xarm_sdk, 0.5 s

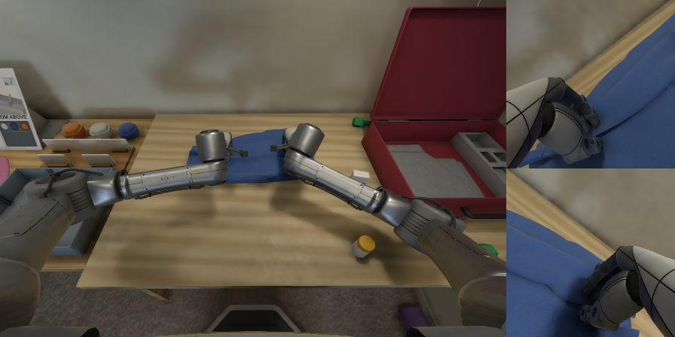R 692 -128 821, 14 0 -99, 99 0 14, 15, tips 16 35 134, 25 66 135, 7 66 135, -11 67 131. L 671 95 821, 14 0 -99, -99 -1 -14, 15, tips 16 -35 134, 25 -66 135, 6 -66 135, -12 -67 131. Base. Head 0 50. Camera 131 0 1404, 63 0 -77, 0 -100 0
right.set_servo_cartesian([691.6, -127.8, 821.2, 172.1, -0.1, 90.2])
right.set_gripper_position(121)
right.move_thumb(16.0, 35.2, 134.0)
right.move_index(24.9, 66.2, 135.2)
right.move_middle(6.5, 66.1, 134.5)
right.move_ring(-11.1, 66.6, 131.4)
left.set_servo_cartesian([670.8, 95.0, 821.0, -172.0, 0.1, -89.6])
left.set_gripper_position(124)
left.move_thumb(16.0, -34.9, 134.1)
left.move_index(25.0, -66.2, 135.3)
left.move_middle(6.4, -66.1, 135.4)
left.move_ring(-11.8, -66.8, 131.3)
base.move(0.0, 0.0, 0.0)
head.move(0.0, 50.5)

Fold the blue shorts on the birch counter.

right.set_servo_cartesian([706.0, -127.6, 819.5, 174.6, -0.2, 90.2])
right.set_gripper_position(474)
right.move_thumb(11.6, 7.5, 133.0)
right.move_index(24.9, 82.6, 135.5)
right.move_middle(6.6, 82.0, 135.3)
right.move_ring(-11.1, 82.2, 131.4)
left.set_servo_cartesian([681.7, 94.8, 818.9, -174.7, 0.0, -90.1])
left.set_gripper_position(470)
left.move_thumb(11.9, -8.3, 132.9)
left.move_index(24.9, -81.9, 135.3)
left.move_middle(6.4, -84.4, 134.7)
left.move_ring(-11.1, -83.2, 131.3)
base.move(0.1, 0.0, 0.0)
